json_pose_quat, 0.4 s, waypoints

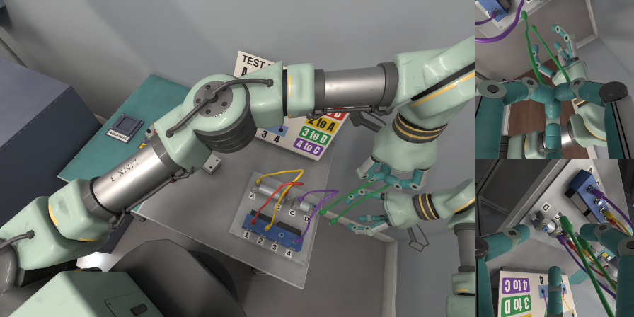R 588 -209 175, -28 43 -86, -47 72 52, 65, tips 0 -40 146, 35 20 147, -35 20 146. L 576 -150 380, 11 -32 -94, 95 32 0, 1, tips 0 8 134, 8 -4 129, -6 -6 134. Base. Camera 223 -6 765, 41 25 -88, 65 -76 9
{"right": {"position": [0.588, -0.209, 0.175], "rotation": [0.076, 0.275, -0.923, -0.258], "gripper": 0.065, "thumb": [0.000, -0.040, 0.146], "index": [0.035, 0.020, 0.147], "middle": [-0.035, 0.020, 0.146]}, "left": {"position": [0.576, -0.150, 0.380], "rotation": [0.139, 0.576, 0.799, -0.100], "gripper": 0.001, "thumb": [0.000, 0.008, 0.134], "index": [0.008, -0.004, 0.129], "middle": [-0.006, -0.006, 0.134]}, "base": [0.000, 0.000, 0.000]}

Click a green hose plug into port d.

{"right": {"rotation": [0.077, 0.275, -0.923, -0.257], "index": [0.035, 0.020, 0.146]}, "left": {"gripper": 0.000, "thumb": [0.000, 0.000, 0.128], "index": [0.006, -0.003, 0.128], "middle": [0.003, 0.002, 0.127]}}
